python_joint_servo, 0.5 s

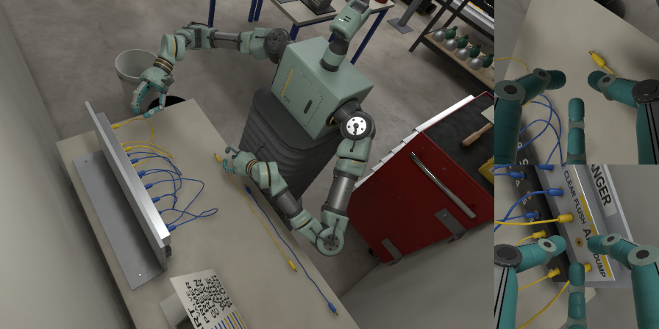R joints 53 56 -38 118 81 -68 108, 587 -219 269, 73 48 -49, 65 -70 29, 26, tips 0 -21 146, 18 11 147, -18 11 147. L joints 44 39 -59 132 92 -70 68, 345 -12 117, 1 -78 -62, -88 29 -38, 27, tips 0 22 146, 19 -10 147, -18 -11 147. Torso joints 362. Base. Camera 786 430 1018, -44 -35 -83, -81 55 20
right.servo_j([0.922, 0.974, -0.670, 2.065, 1.407, -1.189, 1.893])
right.gripper.move(0.026)
right.move_thumb(0.000, -0.021, 0.146)
right.move_index(0.018, 0.011, 0.147)
right.move_middle(-0.018, 0.011, 0.147)
left.servo_j([0.764, 0.683, -1.028, 2.306, 1.599, -1.226, 1.184])
left.gripper.move(0.027)
left.move_thumb(0.000, 0.022, 0.146)
left.move_index(0.019, -0.010, 0.147)
left.move_middle(-0.018, -0.011, 0.147)
torso.move(0.362)
base.move(0.000, 0.000, 0.000)

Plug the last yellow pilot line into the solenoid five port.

right.servo_j([0.997, 1.019, -0.680, 1.896, 1.749, -1.197, 1.340])
right.gripper.move(0.027)
right.move_index(0.019, 0.011, 0.146)
right.move_middle(-0.018, 0.011, 0.146)
left.servo_j([0.659, 0.647, -1.056, 2.203, 1.556, -1.187, 0.993])
left.move_thumb(0.000, 0.021, 0.146)
left.move_index(0.019, -0.010, 0.146)
